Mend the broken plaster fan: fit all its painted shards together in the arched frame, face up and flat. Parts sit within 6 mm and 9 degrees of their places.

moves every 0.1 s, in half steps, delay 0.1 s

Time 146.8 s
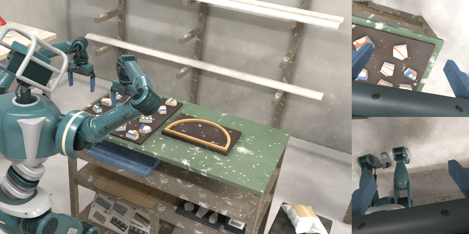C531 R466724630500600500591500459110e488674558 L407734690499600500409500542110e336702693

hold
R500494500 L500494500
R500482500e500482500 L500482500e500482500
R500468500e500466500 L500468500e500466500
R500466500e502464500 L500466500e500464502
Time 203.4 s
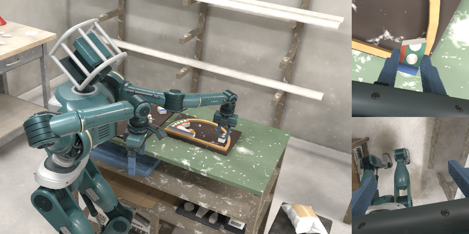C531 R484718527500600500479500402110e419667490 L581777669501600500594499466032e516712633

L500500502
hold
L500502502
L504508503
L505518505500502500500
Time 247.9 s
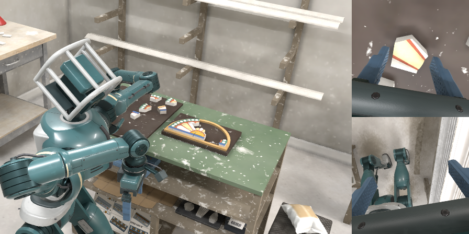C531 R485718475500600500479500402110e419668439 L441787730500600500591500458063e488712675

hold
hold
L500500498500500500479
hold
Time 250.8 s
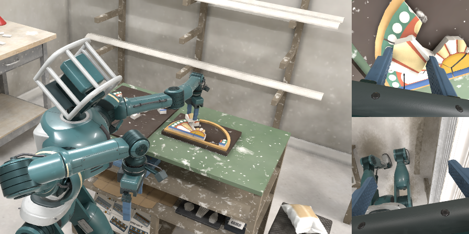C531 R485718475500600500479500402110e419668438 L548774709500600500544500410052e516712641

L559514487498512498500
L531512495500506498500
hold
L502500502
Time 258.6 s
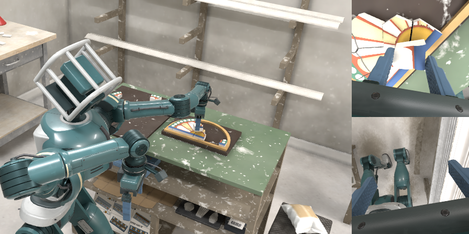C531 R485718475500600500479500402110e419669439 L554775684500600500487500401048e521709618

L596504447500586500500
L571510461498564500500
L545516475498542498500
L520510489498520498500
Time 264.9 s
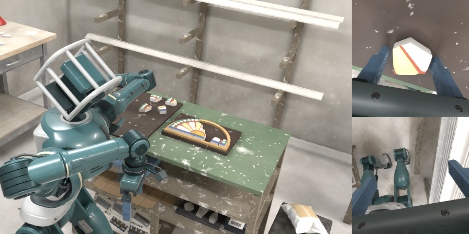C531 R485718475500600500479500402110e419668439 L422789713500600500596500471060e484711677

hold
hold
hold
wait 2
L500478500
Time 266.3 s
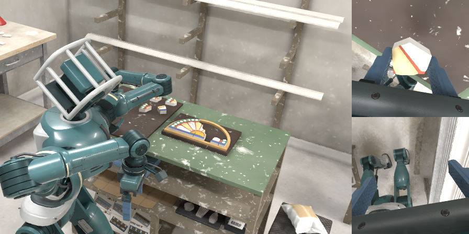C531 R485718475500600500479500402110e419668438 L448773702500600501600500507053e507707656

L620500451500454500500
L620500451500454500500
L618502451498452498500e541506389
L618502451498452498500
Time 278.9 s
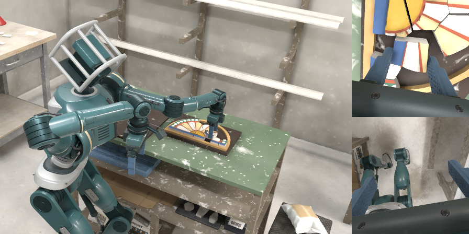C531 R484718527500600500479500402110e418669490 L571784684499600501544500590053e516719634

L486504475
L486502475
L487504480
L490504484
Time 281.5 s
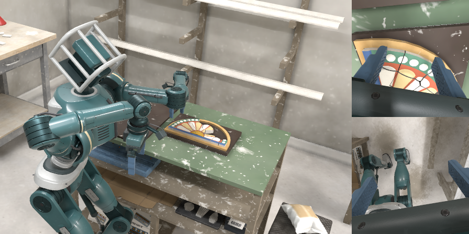C531 R484718527500600500479500402110e418669490 L522776718500600500572500570070e518713643

L395502572502522500500
L392502567502522500500
L388500565500522500500
L386500562500522502500
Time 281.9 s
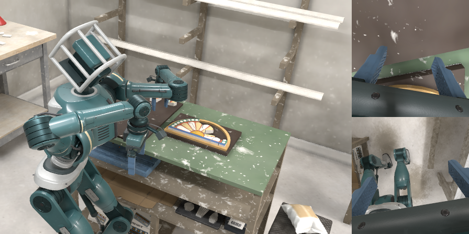C531 R484718527500600500479500402110e418669490 L500777733500600500581499558070e521713662

L386502562500522502500
L386502562502522500500
L385500560502522500500
L383500556500522500500
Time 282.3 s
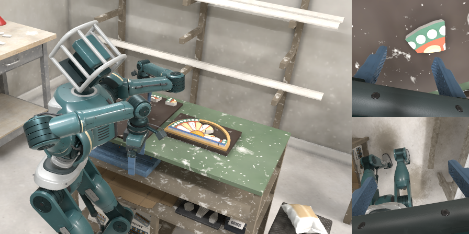C531 R484718527500600500479500402110e418669490 L475777746500600500590500544070e517713685

L384500552500522500500
L380500549502522500500
L381500545502522502500
L384500540500522502500
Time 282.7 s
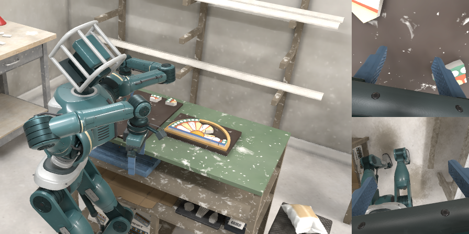C531 R484718527500600500479500402110e418669490 L450777757501600500596499529070e506713708

L404504531500518500500
L432510521502512500500
L462510512502506500500
hold
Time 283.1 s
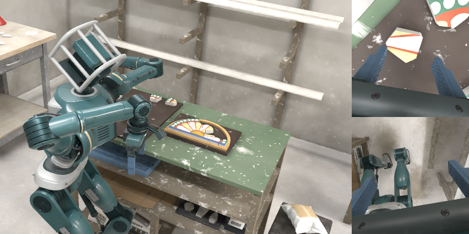C531 R484718527500600500479500402110e418669490 L428778764500600500599500516070e490714724

hold
L502500500
hold
L501506496
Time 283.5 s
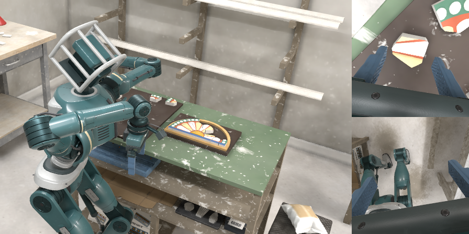C531 R484718527500600500479500402110e418669490 L428779765500600500599500516070e490714724

L502516486
L503524484
L500528488
L501530494
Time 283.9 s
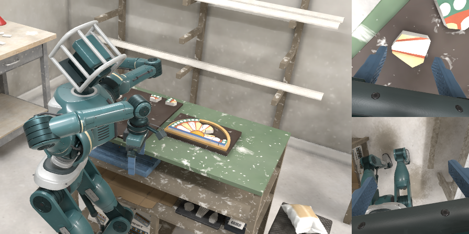C531 R484718527500600500479500402110e418669490 L428781763500600500599500516070e491714723

L500528498e500510502
L500520500
hold
L500502500500502500500
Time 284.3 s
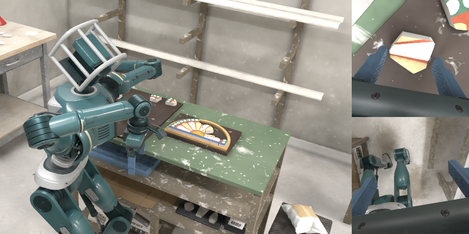C531 R484718527500600500479500402110e419668490 L428787762500600500599500516070e491716724

L500500500500502500479
hold
hold
hold
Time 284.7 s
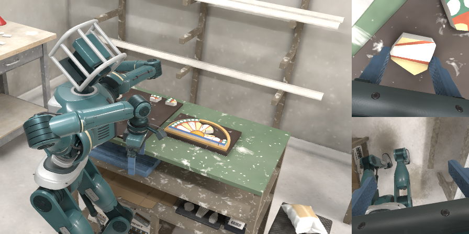C531 R484718527500600500479500402110e419668490 L428787762500600500599500515059e490716724

hold
hold
L500478498
L503454494
L522440487
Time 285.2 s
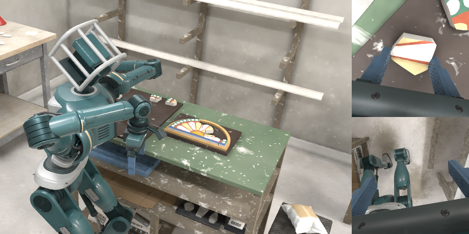C531 R484718527500600500479500402110e418668490 L428786762500600500599500515059e491715723

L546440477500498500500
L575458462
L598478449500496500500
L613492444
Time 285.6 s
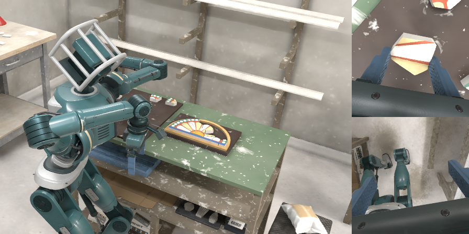C531 R484718527500600500479500402110e419668490 L437774757500600501599500516059e500714715

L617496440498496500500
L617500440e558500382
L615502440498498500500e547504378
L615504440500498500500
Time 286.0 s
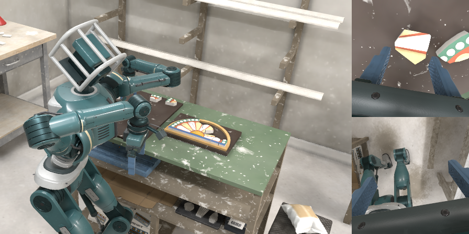C531 R484718527500600500479500402110e418668490 L462773745500600501598500518060e515712691

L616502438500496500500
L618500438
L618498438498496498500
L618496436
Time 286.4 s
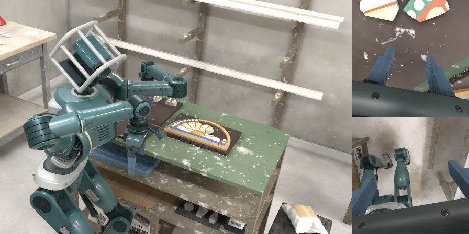C531 R484718527500600500479500402110e418669490 L487774732499600501598500520049e521713664

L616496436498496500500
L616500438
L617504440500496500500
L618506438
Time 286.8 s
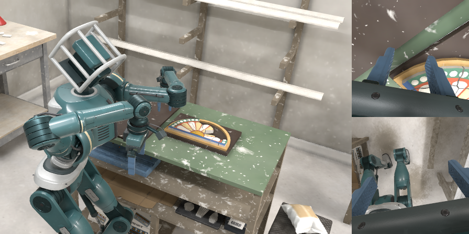C531 R484718527500600500479500402110e418669490 L512773719499600500597501523049e519713644

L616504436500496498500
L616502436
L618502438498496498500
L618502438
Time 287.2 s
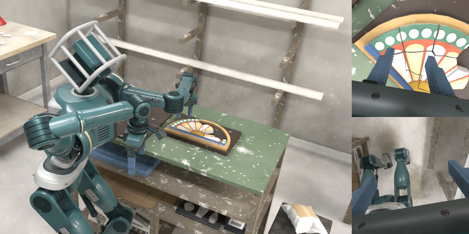C531 R484718527500600500479500402110e418669490 L540774704500600501597500525049e515715633

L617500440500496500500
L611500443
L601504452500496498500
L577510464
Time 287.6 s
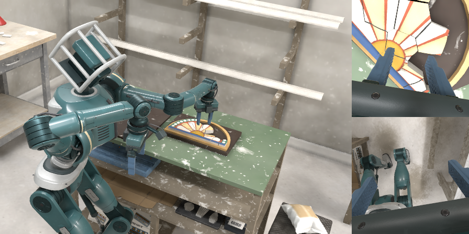C531 R484718527500600500479500402110e418669490 L562774693499600501596501527049e516716634

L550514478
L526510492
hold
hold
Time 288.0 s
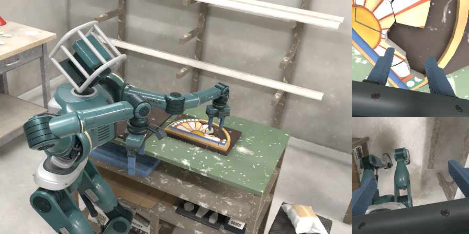C531 R484718527500600500479500402110e418669490 L574776687499600501596500528049e517718638

hold
L478500513500498500521
L451500526500494500500
L420498544500490500500
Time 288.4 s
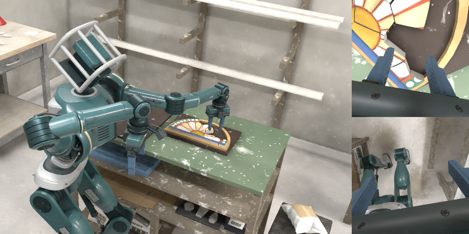C531 R484718527500600500479500402110e418669490 L572777688500600501596500529054e517718637

L398496554500488500500
L385498560500488500500
L381500559500488500500e499492496
Re500492498 L379502559500486502500e503490507
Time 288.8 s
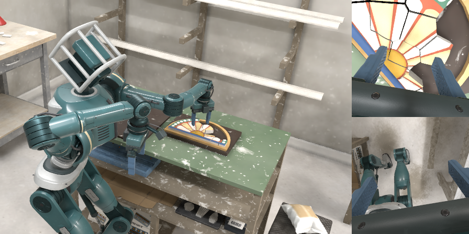C531 R484718527500600500479500402110e418669490 L552776698501600501593499537070e515717633

L376502561500486502500
L378502565500486502500
L382498566500486502500
L382498566500486502500
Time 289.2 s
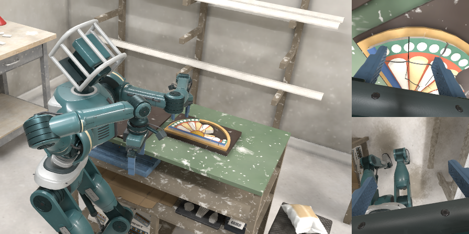C531 R484718527500600500479500402110e418668490 L526776711501600500589499546070e517715637

L382498566500488500500
L380500563502488500500
L378500561502486502500
L380500561500486502500
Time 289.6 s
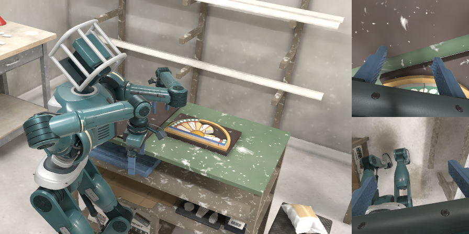C531 R484718527500600500479500402110e418668490 L501776725501600500584499554070e520715652

L385502560500486500500
L391504557500488500500
L398508550500488502500
L423512538502490502500
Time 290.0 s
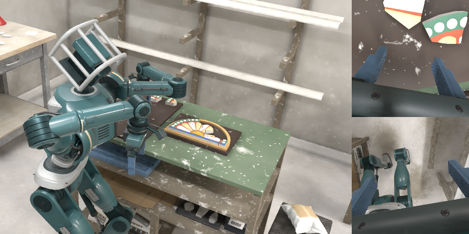C531 R484718527500600500479500402110e418668490 L476777737501600500578499562070e520716676

L449516526
L475510514502498500500
hold
L500500500
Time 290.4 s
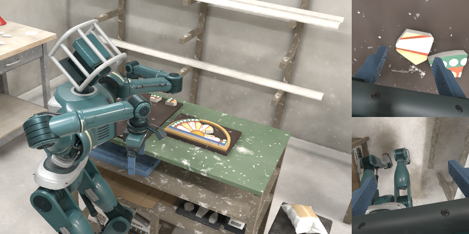C531 R484718527500600500479500402110e418668490 L464779743500600501575500566070e516718689

hold
hold
hold
L502518500
L504536503
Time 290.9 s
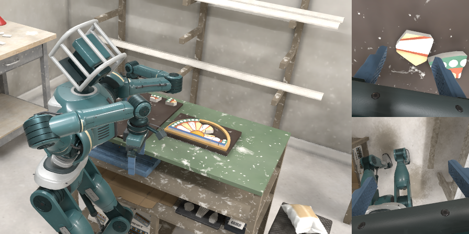C531 R484718527500600500479500402110e418668490 L464779743500600501575499566070e516718689

L504542503
L500536500500498500500
L500520498
hold
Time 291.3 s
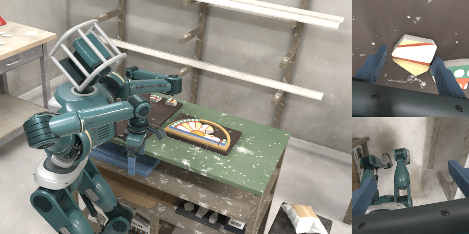C531 R484718527500600500479500402110e418668490 L464788743500600501575500567070e516720690

hold
L500500500500500500479
hold
hold
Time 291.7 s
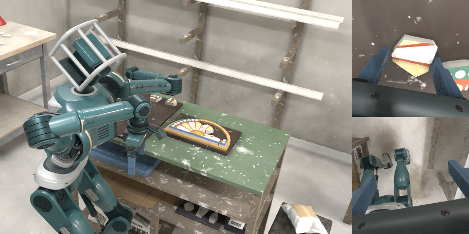C531 R484718527500600500479500402110e418668490 L464788743500600501575499567059e516720690

hold
hold
hold
L498478500
L502454498
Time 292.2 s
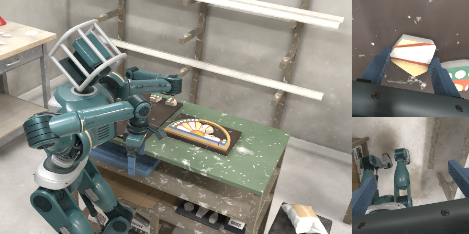C531 R484718527500600500479500402110e418668490 L464787743500600501575500567059e516720690

L524440490500504500500
L550442478498506500500
L579460462500508500500
L598480449500512500500
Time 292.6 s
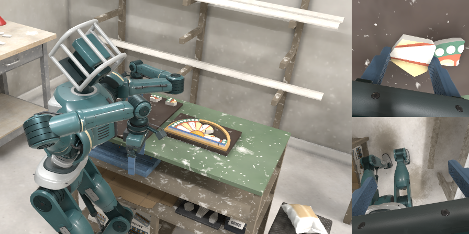C531 R484718527500600500479500402110e418668490 L471776740500600501576500564058e518716684

L611492441500514500500
L613498442498514500500
L615500440498514500500
L617500440500514500500
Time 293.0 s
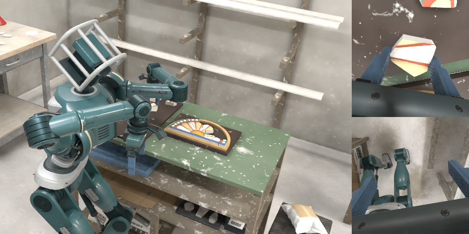C531 R484718527500600500479500402110e418668490 L495774728500600501583500556059e521714660

L620500439500512500500
L622500439498512498500
L619502441498514498500
L617502442500514498500
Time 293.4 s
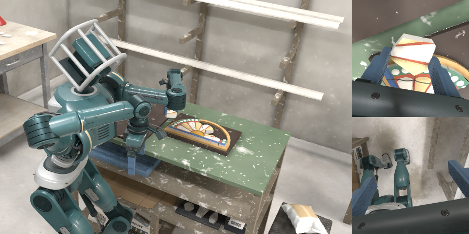C531 R484718527500600500479500402110e418668490 L521774715500600500588500548058e518714642

L617502444500514500500
L617500442500514500500
L617498442500514498500
L619498443500514498500
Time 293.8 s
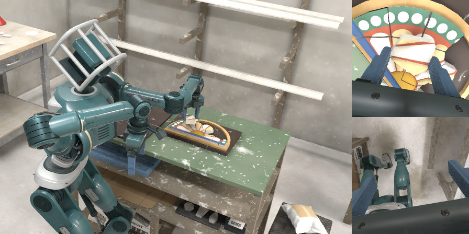C531 R484718527500600500479500402110e418668490 L546775703499600501592501539058e516715635

L615498444500512498500
L605502451498512498500
L579508462498510498500
L551516476
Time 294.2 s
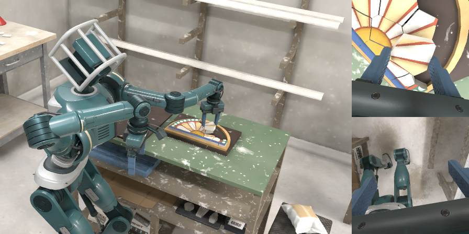C531 R484718527500600500479500402110e418668490 L569775692499600500595501530058e517716637

L524512490500502498500
hold
hold
hold
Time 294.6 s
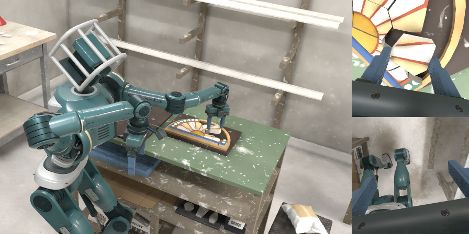C531 R484718527500600500479500402110e418668490 L573777689500600500596500529058e518717639

L500510498500498500500
L501520494
L493520495
L486514498
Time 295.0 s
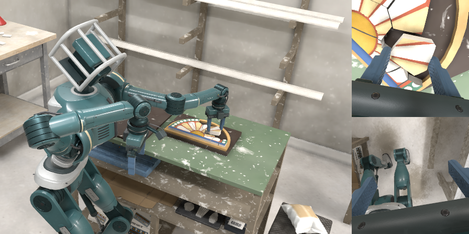C531 R484718527500600500479500402110e418668490 L573779689500600500596500529058e517718639

L480508501
L478506500
L484510499
L494516499
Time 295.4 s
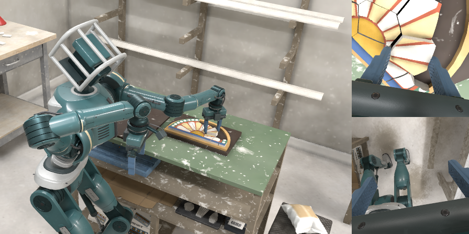C531 R484718527500600500479500402110e418668490 L569781689500600500596500529058e516719636

hold
L500504500
hold
hold
L500500500500500500514
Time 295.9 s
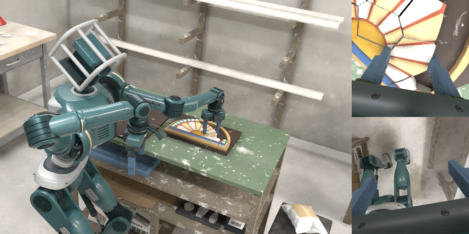C531 R484718527500600500479500402110e418668490 L569783688500600500596500529058e516721635

L500500500500500500506
hold
hold
L500496502
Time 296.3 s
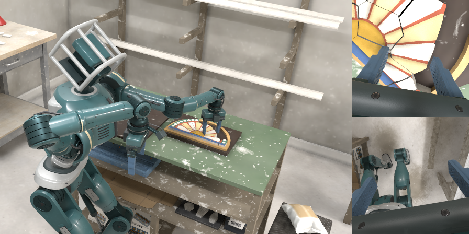C531 R484718527500600500479500402110e418668490 L569783688500600500596500529064e516721635

L497480504500498500500
L489462508
L461464526500492500500
L431476547500486500513
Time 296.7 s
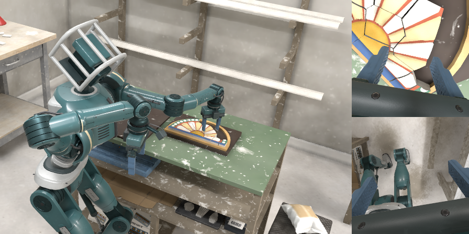C531 R484718527500600500479500402110e418668490 L567778690500600500595500531064e516718635

L415488563500482500500
L407494570500482500500
L403496573500480502500
L399496572500480502500
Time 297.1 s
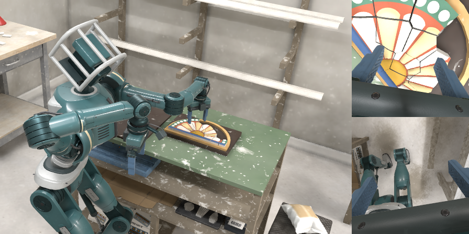C531 R484718527500600500479500402110e418668490 L548776703501600500590499543077e516716635

L397498574500480502500
L396498576500480500500
L399500574502480500500
L400502575502480502500
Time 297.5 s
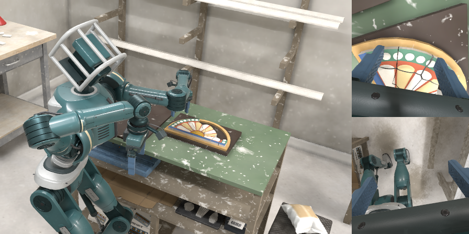C531 R484718527500600500479500402110e418668490 L526775719501600500583499556077e519716643

L399504572500480502500
L397504572500480500500
L399506572500480500500
L401504571502480502500
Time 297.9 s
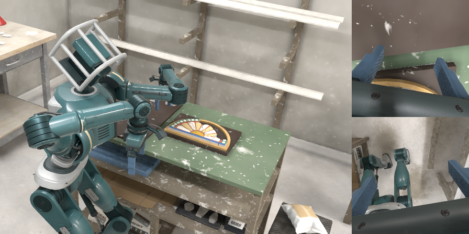C531 R484718527500600500479500402110e418668490 L504776734501600500574499568077e521716659

L404504567502482502500
L411504560500484500500
L436510546500488500500
L461516530502492500500
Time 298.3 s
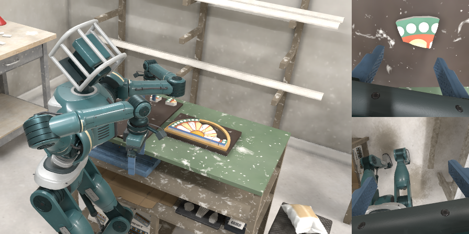C531 R484718527500600500479500402110e418668490 L485777748500600500564500577077e519717679

L483512515
L495504505500498500500
hold
hold
